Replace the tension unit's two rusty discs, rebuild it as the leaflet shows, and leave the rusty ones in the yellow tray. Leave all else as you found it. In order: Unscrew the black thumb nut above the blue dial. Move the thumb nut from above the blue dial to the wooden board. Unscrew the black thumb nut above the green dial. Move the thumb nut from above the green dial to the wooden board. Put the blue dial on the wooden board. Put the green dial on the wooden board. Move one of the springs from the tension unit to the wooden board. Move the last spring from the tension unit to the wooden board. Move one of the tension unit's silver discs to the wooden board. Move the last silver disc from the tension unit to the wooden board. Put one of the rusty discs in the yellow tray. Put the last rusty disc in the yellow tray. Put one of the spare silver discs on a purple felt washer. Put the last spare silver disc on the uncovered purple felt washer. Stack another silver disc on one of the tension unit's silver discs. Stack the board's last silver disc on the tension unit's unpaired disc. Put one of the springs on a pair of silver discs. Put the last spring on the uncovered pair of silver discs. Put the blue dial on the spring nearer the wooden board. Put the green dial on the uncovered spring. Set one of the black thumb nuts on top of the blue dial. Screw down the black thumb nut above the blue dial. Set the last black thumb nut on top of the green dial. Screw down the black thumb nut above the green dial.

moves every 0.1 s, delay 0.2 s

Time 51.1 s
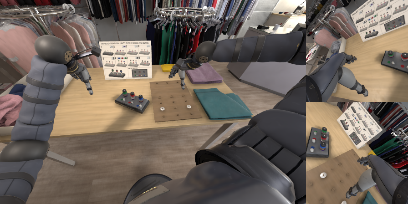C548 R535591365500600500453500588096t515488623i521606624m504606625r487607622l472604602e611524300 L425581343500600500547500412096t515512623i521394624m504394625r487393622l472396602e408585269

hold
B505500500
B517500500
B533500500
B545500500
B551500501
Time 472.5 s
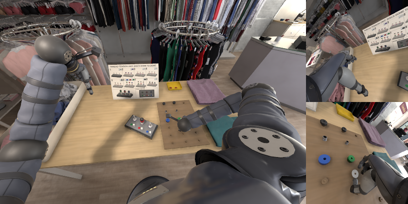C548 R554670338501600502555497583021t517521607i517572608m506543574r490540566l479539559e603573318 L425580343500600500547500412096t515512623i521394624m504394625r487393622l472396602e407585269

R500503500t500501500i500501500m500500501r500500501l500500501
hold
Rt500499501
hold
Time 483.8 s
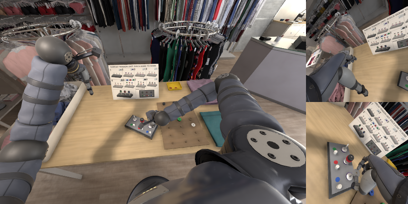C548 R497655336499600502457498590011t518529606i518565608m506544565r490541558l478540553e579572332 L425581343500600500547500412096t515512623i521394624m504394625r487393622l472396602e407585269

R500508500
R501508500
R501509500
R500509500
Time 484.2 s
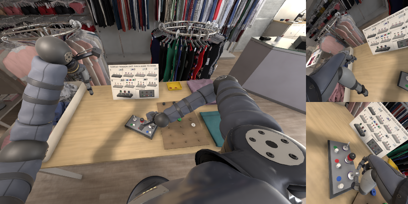C548 R497658336499600502457498590011t518529606i518565608m506544565r490541558l478540553e578574332 L425581343500600500547500412096t515512623i521394624m504394625r487393622l472396602e407585268

R500508500
R500507499e496502501
R500506499
R500504500t499502499i500495497r500501500l500501500
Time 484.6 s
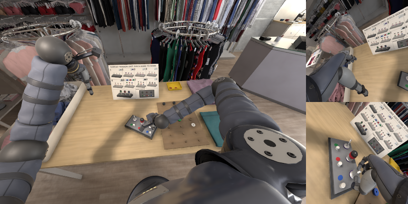C548 R497662336499600502457498590011t518529606i518565608m506544565r490541558l478540553e578576332 L425581343500600500547500412096t515512623i521394624m504394625r487393622l472396602e407585269

R500503500
R500503500
hold
hold
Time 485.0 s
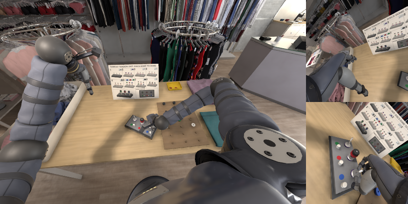C548 R498664336499600502457498590011t517529606i518565608m506544565r490542558l478541553e577577332 L425581343500600500547500412096t515512623i521394624m504394625r487393622l472396602e407585269

hold
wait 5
Rt500501499i501497499
Rt500501500i500499500
R500499501t500499500i500501500
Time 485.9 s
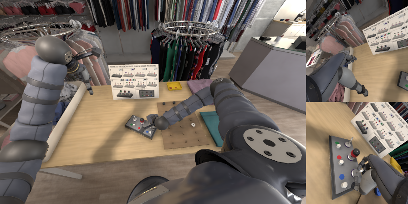C548 R498665336499600502457498590011t517529607i518565607m506544565r490542558l478541553e577577332 L425581343500600500547500412096t515512623i521394624m504394625r487393622l472396602e407585269

Rt500497501i500503500
Rt499495500i499504500
Rt499495500i499505500m500499503r500500502l500500502
Rt500497499m500499506r500498503l501498503
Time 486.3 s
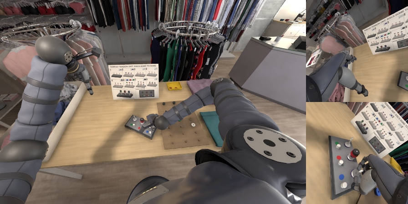C548 R498665336499600502457498590013t517527607i518566608m506544565r490542558l478541553e577577332 L425581343500600500547500412096t515512623i521394624m504394625r487393622l472396602e407585269

Rm500500506r500499503l500499502
Rm500500506l500500502
Rr500500502l500500502
hold
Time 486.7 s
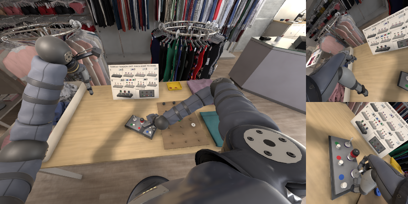C548 R498665336499600502457498590019t517523606i517571608m506543570r490541561l479540555e577577332 L425581343500600500547500412096t515512623i521394624m504394625r487393622l472396602e407585269

Rm500500501r500500502l500500502
Rr500500502l500500502
Rr500500502
Rr500499502l501499501
R500499500
R500497500
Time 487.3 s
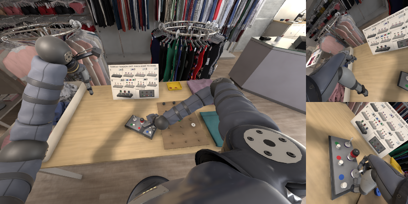C548 R498665336499600502457498590019t517523606i517571608m506543574r490541565l478540559e577577332 L425581343500600500547500412096t515512623i521394624m504394625r487393622l472396602e407585269

R500493500
R500489500
R501484500
R501479499
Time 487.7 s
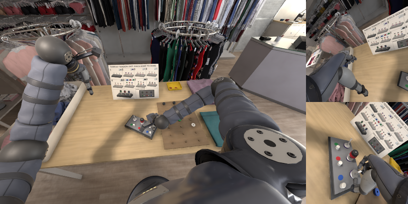C548 R498662336499600502457498590019t517523606i517571608m506543574r490540566l479539559e577576332 L425581343500600500547500412096t515512623i521394624m504394625r487393622l472396602e407585269

R501476500e505485501
R501474500
R507479502500503500500
R519490504499508500500
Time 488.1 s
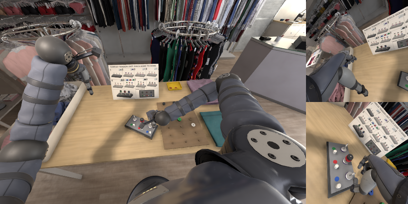C548 R498653337499600502457498590019t517523606i517571608m506543574r490540566l479539559e580571332 L425581343500600500547500412096t515512623i521394624m504394625r487393622l472396602e407585269

R530497506499512500500
R540500506499514499500
R546502506499516499500e531494483
R550503506499517500500e533493478
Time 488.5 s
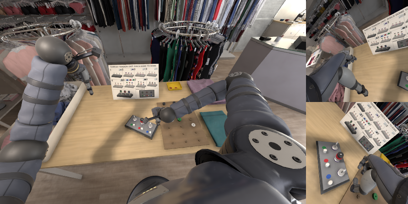C548 R508649338499600501470498595019t517523606i517571608m506543574r490540566l479539559e587568329 L425581343500600500547500412096t515512623i521394624m504394625r487393622l472396602e407585269

R550504506500517500500e532494476
R547507505500517499500
R545509503500517499500t500499500i500501500
R544508503500518500500
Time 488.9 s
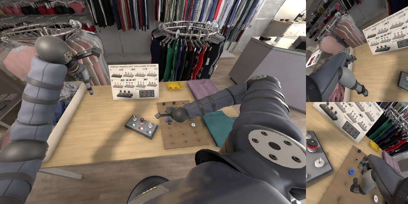C548 R530650341500600501495499600019t517523606i517571608m506543574r490540566l479539559e602565320 L425581343500600500547500412096t515512623i521394624m504394625r487393622l472396602e407585269

R544507501501518500500i500501500
R543508499501517499500i500501500
R542509497501517499500t500499500i500501500
R542508498501516499500
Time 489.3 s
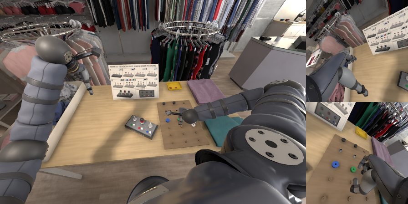C548 R549654342500600501522499597021t517522606i517572608m506543574r490540566l479539559e611564310 L425581343500600500547500412096t515512623i521394624m504394625r487393622l472396602e407585269

R539508498501515499500i500501500
R534509498500513500500
R527508499500511500500
R520508499501509499500
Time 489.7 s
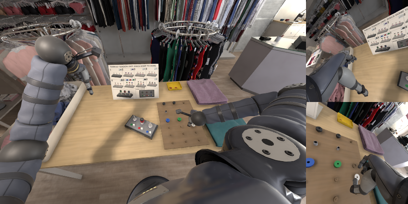C548 R567658341501600502545497589022t517521606i517573608m506543574r490540566l479539559e617562303 L425581343500600500547500412096t515512623i521394624m504394625r487393622l472396602e407585269

R513509499501506499500
R509511500500503500500
R505512500
R501512499
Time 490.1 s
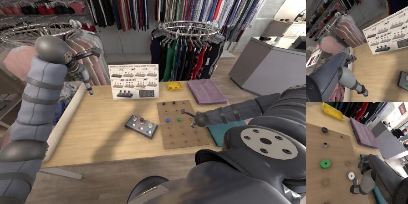C548 R575662341502600503555497583022t517521606i517573608m506543574r490540566l479539559e619561301 L425581343500600500547500412096t515512623i521394624m504394625r487393622l472396602e407585269

R500512499
R499510499
R500506500
R500502500
